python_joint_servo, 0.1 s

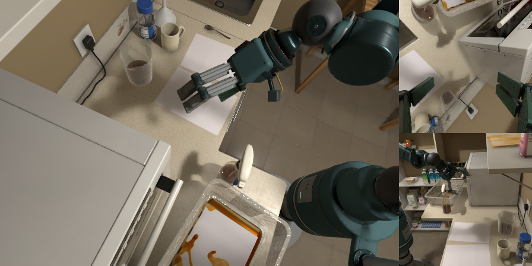R joints 7 -7 118 29 64 23, 686 51 318, 49 37 -79, 44 68 59, 161. Torso joints 180. Camera 637 363 858, 4 -38 -93, -91 -39 12
arm.servo_j([0.123, -0.118, 2.067, 0.501, 1.114, 0.400])
arm.gripper.move(0.161)
torso.move(0.180)

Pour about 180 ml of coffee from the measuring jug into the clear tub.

arm.servo_j([0.135, -0.045, 2.143, 0.430, 1.023, 0.243])
arm.gripper.move(0.157)
